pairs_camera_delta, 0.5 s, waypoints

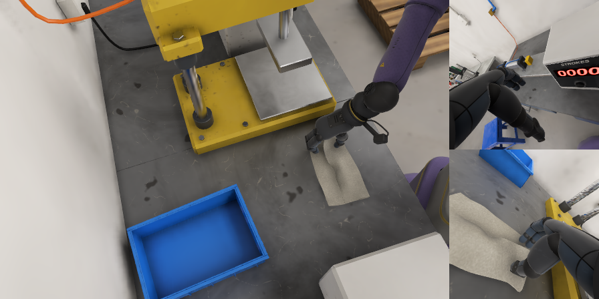R 261 -11 935, 12 45 89, -99 11 8, 40, tips 16 11 105, 26 67 107, 7 67 107. L 528 207 527, 11 45 89, 47 -81 35, 83, tips 17 11 104, 26 -92 107, 7 -92 107. Camera 868, -11 -45 -89

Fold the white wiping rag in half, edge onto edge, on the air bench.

R: position x=-1 y=+1 z=+3 rotation rx=+0.1 ry=+0.0 rz=+0.1 grip=-27 thumb thumb_x=+1 thumb_y=+21 thumb_z=-4 index index_x=+0 index_y=-14 index_z=-4 middle middle_x=+0 middle_y=-8 middle_z=-2 | L: position x=+0 y=+0 z=+0 rotation rx=+0.0 ry=+0.0 rz=+0.0
